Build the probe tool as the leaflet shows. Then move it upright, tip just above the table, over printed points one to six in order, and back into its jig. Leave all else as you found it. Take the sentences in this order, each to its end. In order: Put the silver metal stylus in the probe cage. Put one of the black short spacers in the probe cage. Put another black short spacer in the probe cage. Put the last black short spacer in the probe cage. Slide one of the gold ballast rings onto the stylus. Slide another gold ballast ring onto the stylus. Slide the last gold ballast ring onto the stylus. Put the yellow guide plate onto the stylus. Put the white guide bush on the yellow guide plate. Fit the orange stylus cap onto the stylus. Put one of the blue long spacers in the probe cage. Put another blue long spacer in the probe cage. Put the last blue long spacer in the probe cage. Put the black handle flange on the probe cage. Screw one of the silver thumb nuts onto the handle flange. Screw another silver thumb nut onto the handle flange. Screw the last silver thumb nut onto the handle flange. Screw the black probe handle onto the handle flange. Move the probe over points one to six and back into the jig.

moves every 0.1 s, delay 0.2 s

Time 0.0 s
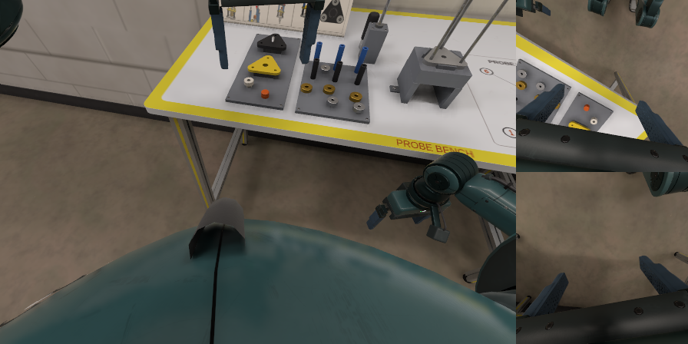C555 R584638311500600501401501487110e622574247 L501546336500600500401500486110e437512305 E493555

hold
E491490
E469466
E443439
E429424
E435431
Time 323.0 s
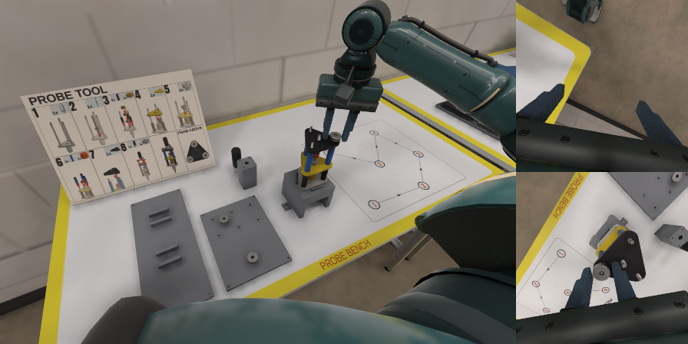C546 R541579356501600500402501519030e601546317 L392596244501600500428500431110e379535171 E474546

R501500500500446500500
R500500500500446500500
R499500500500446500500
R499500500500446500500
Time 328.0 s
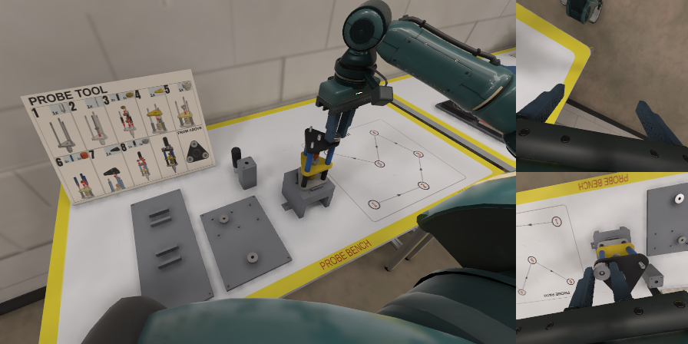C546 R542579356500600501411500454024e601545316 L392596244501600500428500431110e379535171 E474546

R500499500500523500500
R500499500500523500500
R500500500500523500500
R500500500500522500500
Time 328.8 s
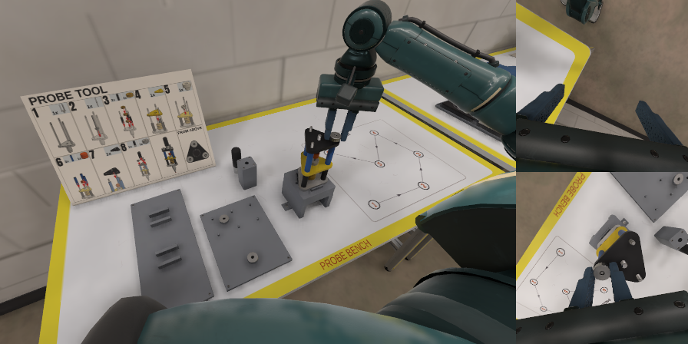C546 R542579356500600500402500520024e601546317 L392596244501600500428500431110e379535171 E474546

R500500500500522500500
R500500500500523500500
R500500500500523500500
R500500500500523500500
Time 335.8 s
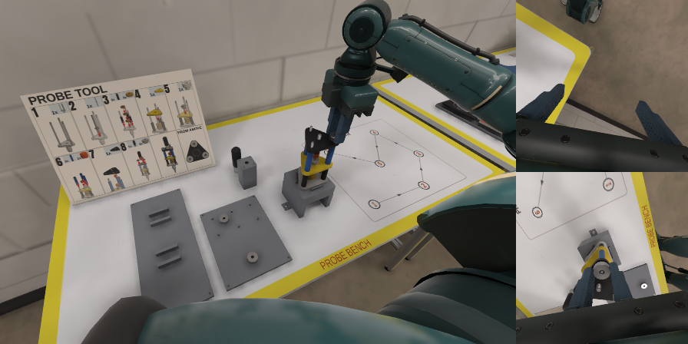C546 R542578357499600500527500404024e601545317 L392596244501600500428500431110e379535171 E474546

R500500500500520500500
R500501500500520500500
R500501500500520500500
R500500500500520500500e502497499
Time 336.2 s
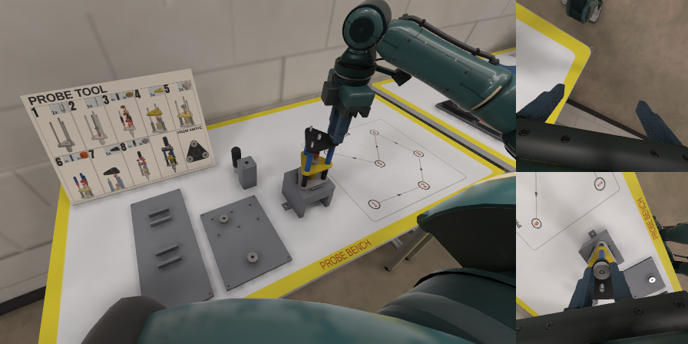C546 R542578357499600500508500400024e601546317 L392596244501600500428500431110e379535171 E474546

R500500500500520500500
R501501500500520500500
R500500500500520500500
R500500499500520500500
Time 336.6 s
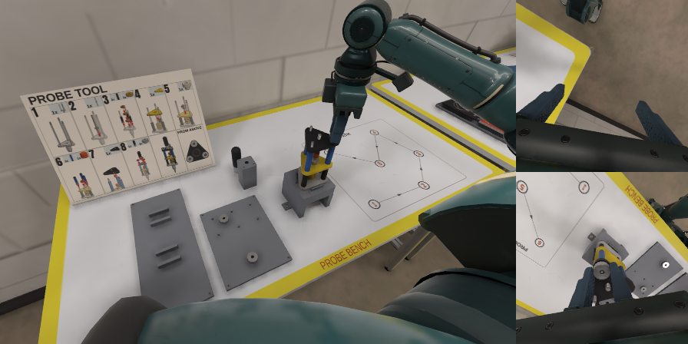C546 R542578357499600500482500402024e601545317 L392596244501600500428500431110e379535171 E474546

R500500499500520500500
R500500499500520500500
R500500500500520500500
R500500500500520500500
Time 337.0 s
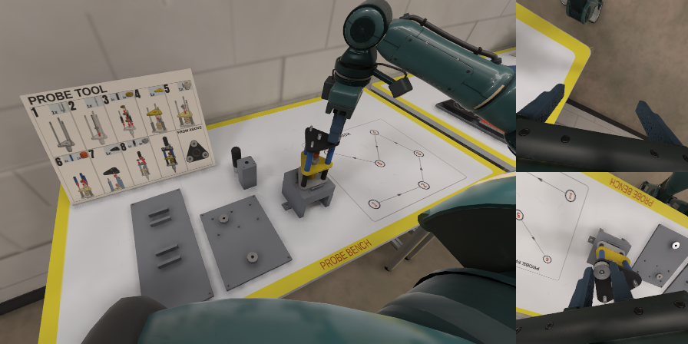C546 R542578356499600501451500413024e601545316 L392596244501600500428500431110e379535171 E474546

R500500500500520500500
R500500499500520500500
R500500500500520500500
R500500500499520500500
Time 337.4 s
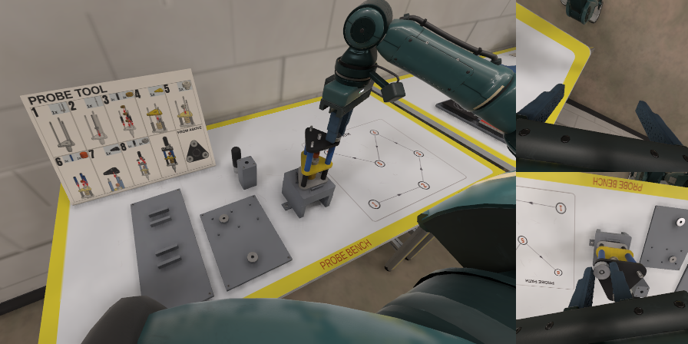C546 R542578356499600501427500431024e601545316 L392596244501600500428500431110e379535171 E474546

R500500500499520500500
R500500500500520500500
R500500500500520500500
R500500500500521500500
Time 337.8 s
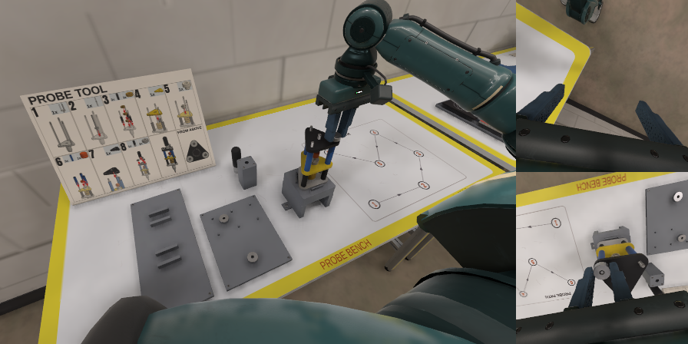C546 R542578356500600500412500453024e601546317 L392596244501600500428500431110e379535171 E474546

R499500500500521500500
R499500500500520500500
R500500500500520500500
R500500500500520500500
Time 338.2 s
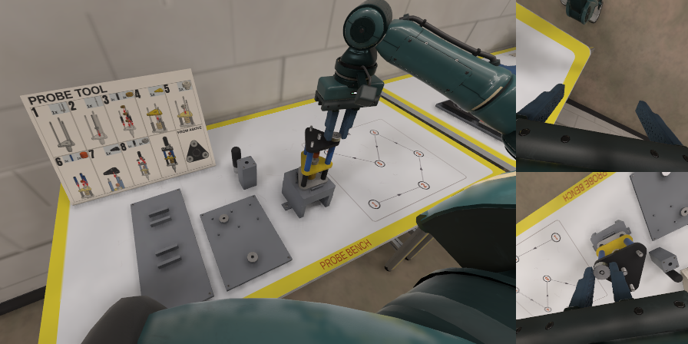C546 R542578356500600500401500485024e601546317 L392596244501600500428500431110e379535171 E474546

R500500500500520500500
R500500500500520500500
R500500500500520500500e501497500
R500500500500520500500
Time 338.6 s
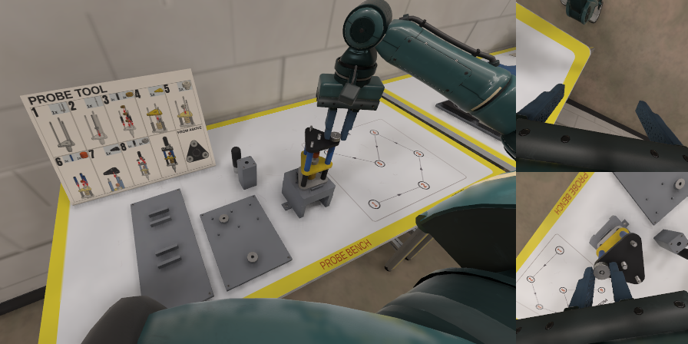C546 R542578356500600500401500511024e601546317 L392596244501600500428500431110e379535171 E474546

R500500500500520500500
R500500500500520500500
R500500500500521500500
R500500500500521500500
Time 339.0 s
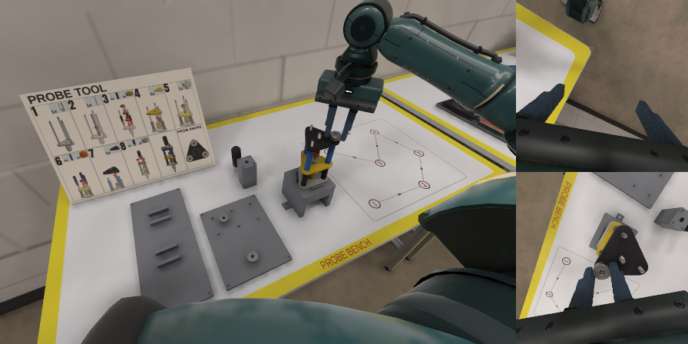C546 R541578356500600500410500543024e601545317 L392595244501600500428500431110e379535171 E474546

R500500500500520500500
R500501500500520500500
R500501500500520500500
R499501500500519500500
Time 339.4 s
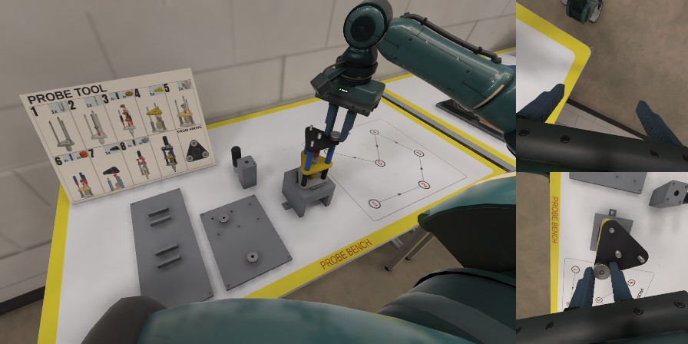C546 R541578356501600500426500568024e601545317 L392595244501600500428500431110e379535171 E474546

R499501500500515500500
R499501500500510500500
R500501500500507500500
R500501500500507500500
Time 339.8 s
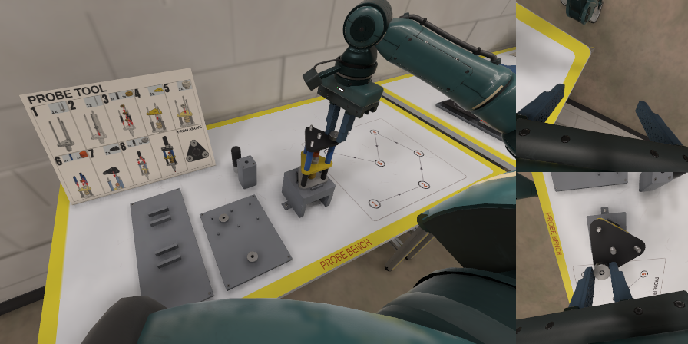C546 R541578356501600500447500585024e601545317 L392595244501600500428500431110e379535171 E474546

R500501500500507500500
R499501500500507500500
R499501500500507500500
R499501500500507500500
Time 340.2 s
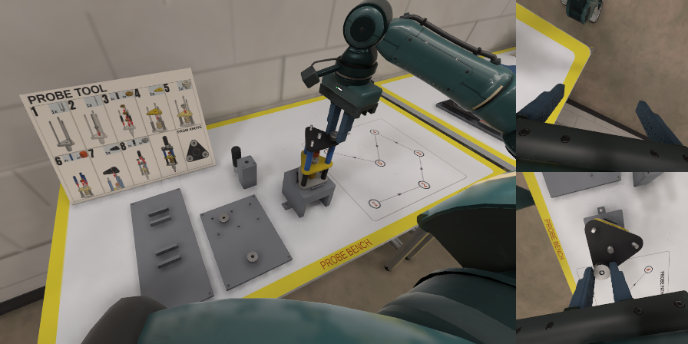C546 R541578356501600500455500589024e601546317 L392595244501600500428500431110e379535171 E474546

R500501500500507500500
R500501500500507500500
R499501500500507500500
R499501500500507500500
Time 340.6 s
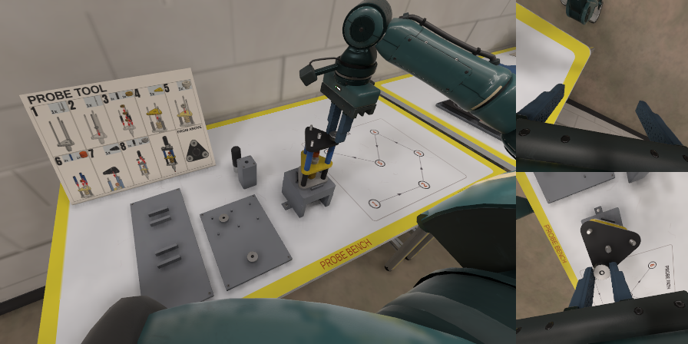C546 R541578356501600500464500593024e601546317 L392595244501600500428500431110e379535171 E474546

R499501500500507501500
R500500500500507501500
R500500501500507500500
R500500501500507500500
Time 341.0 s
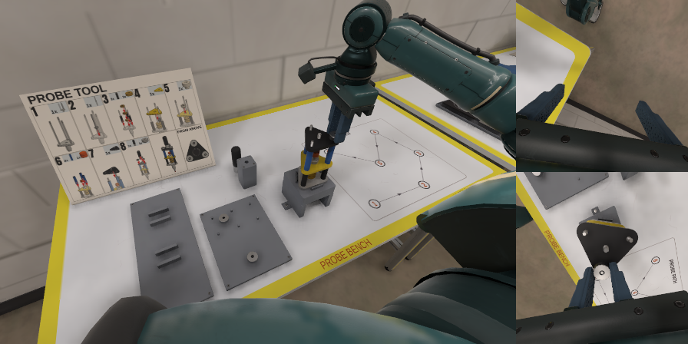C546 R541578356501600500475500597024e601546317 L392595244501600500428500431110e379535171 E474546

R500500501500507500500
R500500501500507500500
hold
hold
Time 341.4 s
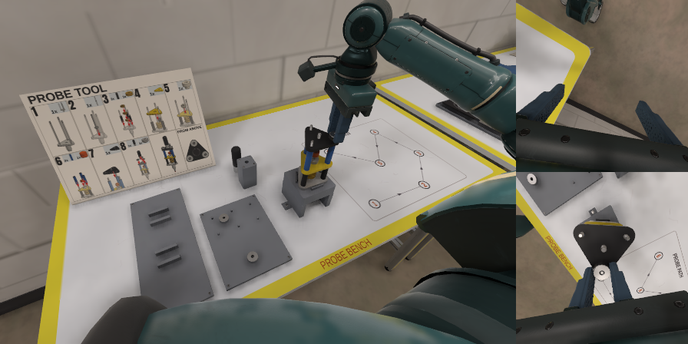C546 R541578357500600500483500599024e601546317 L392595244501600500428500431110e379535171 E474546

R500500500500503500500
R500500500500506500500
R500500500500508500500
R500500500500508500500
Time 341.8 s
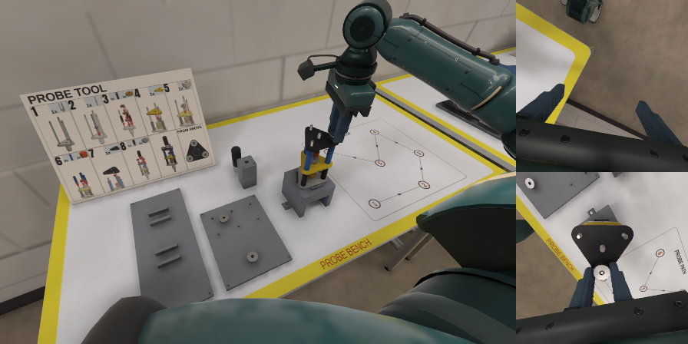C546 R541578357501600500489501599024e601546317 L392595244501600500428500431110e379535171 E474546

R500500500500507500500
R500500500500507500500
R500500500500507500500
R500500500500507500500
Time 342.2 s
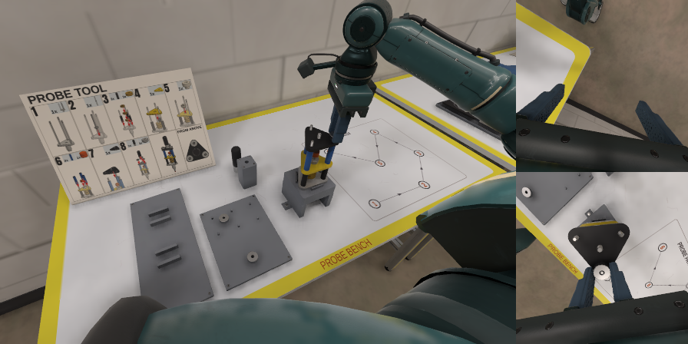C546 R541578357500600500499500600024e601546317 L392595244501600500428500431110e379535171 E474546

R500500500500507500500
R500499500500507500500
R500499500500508500500
R500499500500508500500
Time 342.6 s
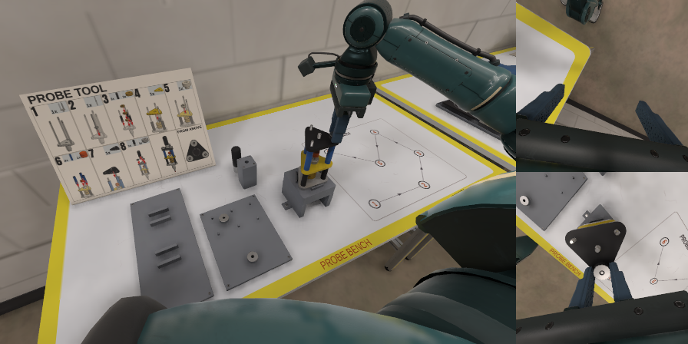C546 R541578357500600500509500600024e601546317 L392595244501600500428500431110e379535171 E474546

R501499500500507500500
R501499500500507500500
hold
hold
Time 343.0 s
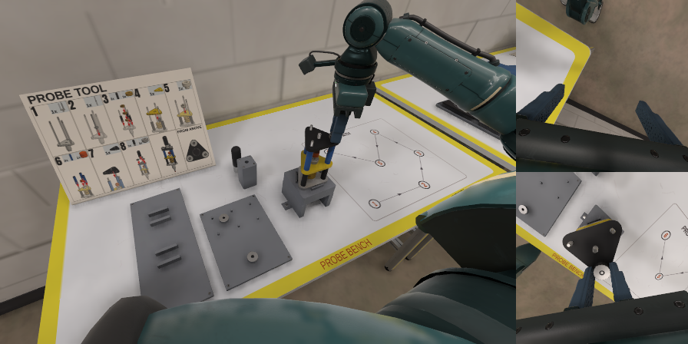C546 R541578357500600499518500598024e601546317 L392595244501600500428500431110e379535171 E474546

R500499500500503500500
R500499500500505500500
R500499500500506500500
R500499500500506500500
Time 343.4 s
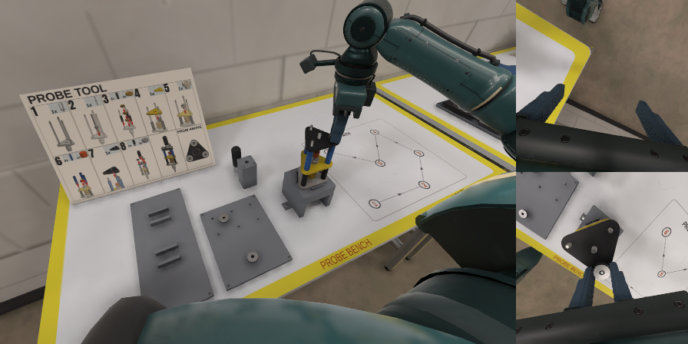C546 R541578357500600499522500597024e601546317 L392595244501600500428500431110e379535171 E474546

R500499500500506500500
R500499500500506500500
hold
R500499500500502500500
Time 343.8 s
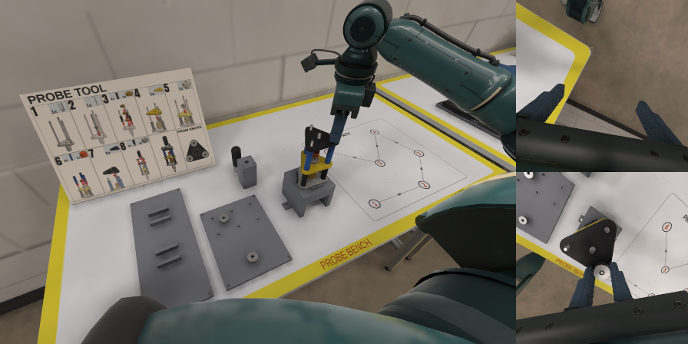C546 R541578357500600499531501595024e601546317 L392595244501600500428500431110e379535171 E474546

hold
hold
hold
hold
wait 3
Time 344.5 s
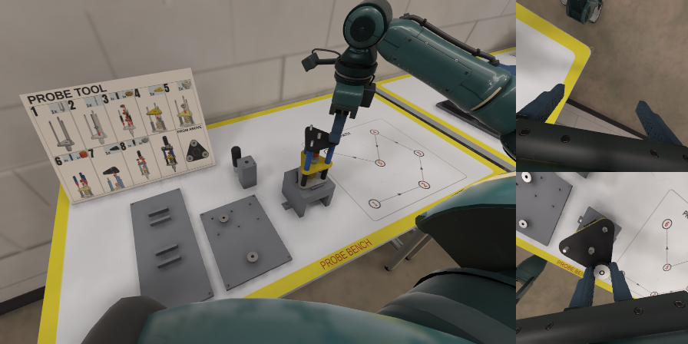C546 R541578357500600499534501594024e601546317 L392595244501600500428500431110e379535171 E474546

R500498501
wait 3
R500498500500500500514
R500499500500500500506
hold
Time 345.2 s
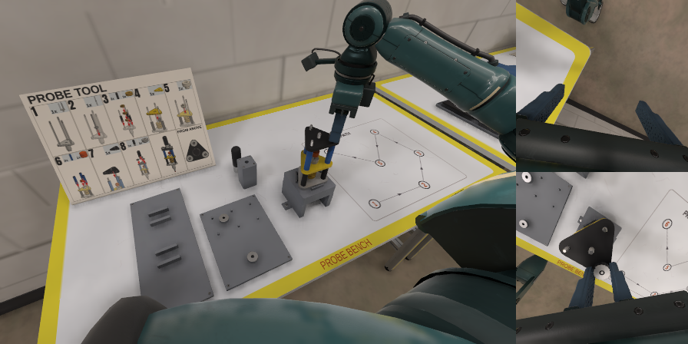C546 R541578357500600499534501594024e600546317 L392595244501600500428500431110e379535171 E474546

hold
hold
hold
R501501500500497500500e502496499
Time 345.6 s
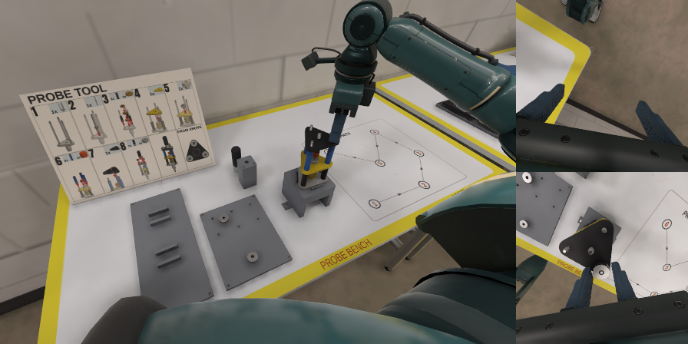C546 R541577357500600499534501594030e600546317 L392595244501600500428500431110e379535171 E474546

R501501500500490500500
R500500500500480500500
R499500499500467500500
R500500499500457500500
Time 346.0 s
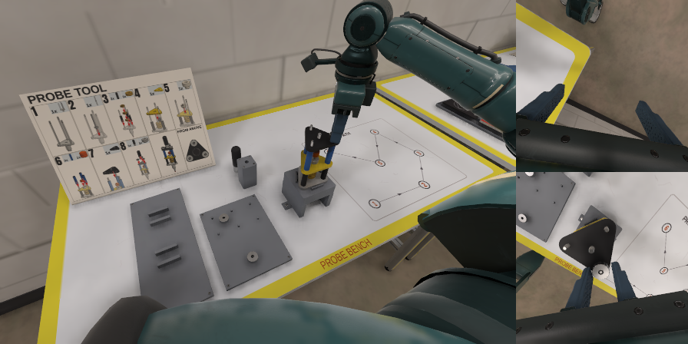C546 R541578357500600499524501597030e601545317 L392595244501600500428500431110e379535171 E474546

R500500500500451500500
R500500501500447500500
R500500500500446501500
R500499500500446501500
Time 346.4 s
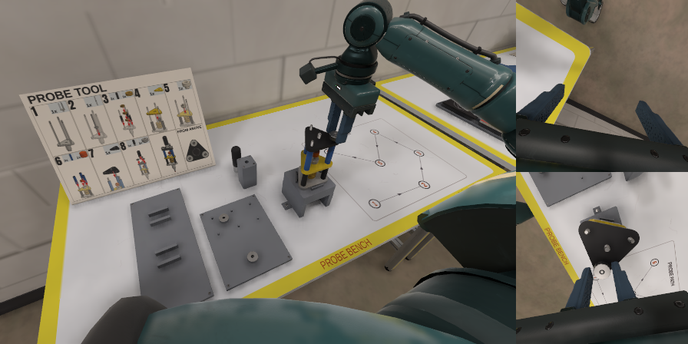C546 R541578356501600500460501592030e601545317 L392595244501600500428500431110e379535171 E474546

R500499500500446500500
R500500500500446500500
R500500500500446500500e501496499
R500500500500446500500
